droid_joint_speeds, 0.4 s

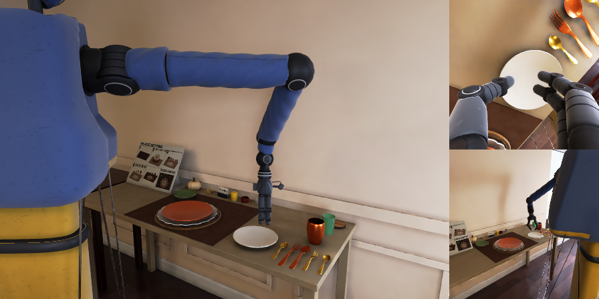R joints 61 95 -101 104 -61 -5 -77, 322 -758 86, -17 2 -98, -98 10 18, 41, tips 0 -31 176, 15 36 178, -15 30 178. Torso joints 870. Base. Camera -981 -546 676, 98 -3 -21, -3 -100 0

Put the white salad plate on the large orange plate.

[-0.11, -0.20, -0.04, -0.33, 0.16, 0.08, -0.10, 0.71, 0.000, 0.000, 0.000, 0.000, 0.000, 0.000, 0.000, 0.000, 0.000, 0.000, 0.000, 0.000, 0.000]
